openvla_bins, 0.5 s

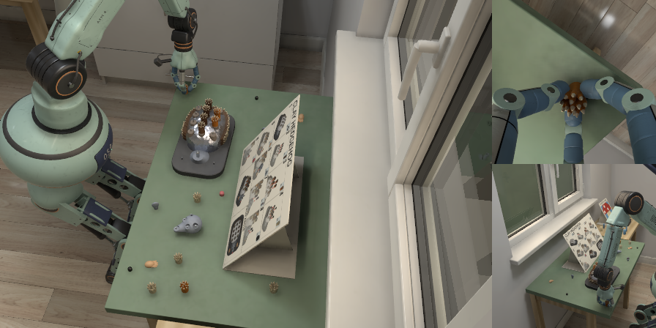R -212 -262 1733, -4 79 61, 9 -60 79, 13, tips 0 -14 146, 14 8 146, -13 7 146. Base. Camera 1210, 2 -63 -78

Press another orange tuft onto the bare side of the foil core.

128 121 120 128 128 128 0 128 129 127 127 127 126 129 127 126 128 128 128
